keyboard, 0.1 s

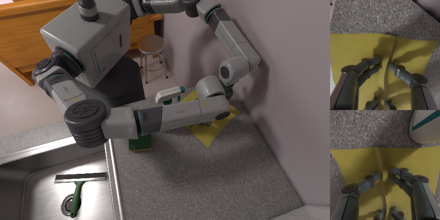R 146 675 306, 1 100 -1, -69 1 72, 23, tips 0 -20 145, 12 20 146, -12 20 146. L 238 675 393, 0 100 -1, 69 -1 -72, 22, tips 0 19 145, 12 -21 146, -12 -21 146. Camera 1602, -1 88 47, 100 1 0

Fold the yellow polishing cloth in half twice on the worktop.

R> d1 s1 x8 thumb 0 1 0 index 0 -1 0 middle 0 -1 0 L> d1 s1 x8 thumb 0 -1 0 index 0 1 0 middle 0 1 0
